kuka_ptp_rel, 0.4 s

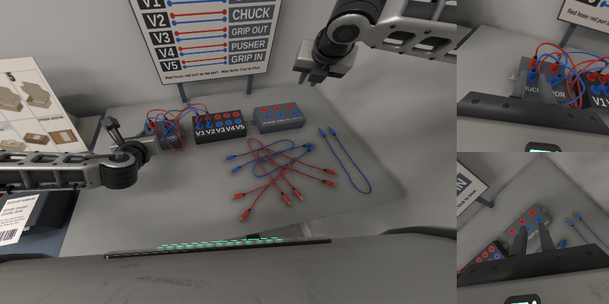R joints 97 54 -93 115 62 -86 -97, 504 -256 206, 50 -21 -84, -37 -93 1, 24. L joints 72 59 -115 131 -11 -79 -70, 444 239 75, 87 12 -47, 14 -99 0, 23. Torso joints 423. Base. Head -3 57. Camera 110 -4 462, 54 -3 -84, -6 -100 0

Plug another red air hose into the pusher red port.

R: PTP_REL {A1 -3.61, A2 -12.79, A3 2.45, A4 0.59, A5 9.77, A6 -12.92, A7 25.54}
L: PTP_REL {A1 8.15, A2 6.88, A3 5.67, A4 10.37, A5 14.27, A6 -1.86, A7 -8.56}
